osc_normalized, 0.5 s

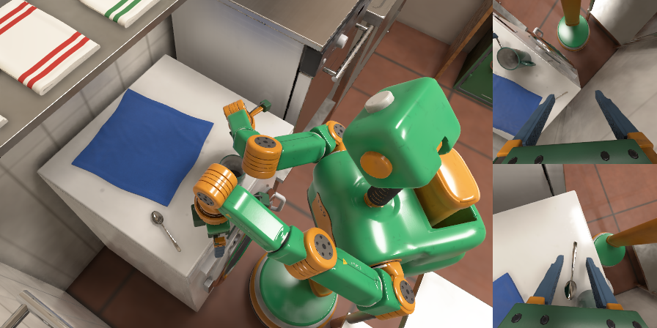R 207 -331 903, -31 -12 -94, -36 93 0, 44. L 381 -17 1107, 0 0 -100, 0 100 0, 80. Camera 424 212 1837, -17 -45 -88, -97 21 8

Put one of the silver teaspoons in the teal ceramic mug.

[0.132, 0.049, 0.031, 0.046, -0.141, 0.000, -0.10, 0.000, 0.000, 0.000, 0.000, 0.000, 0.000, -1.00]
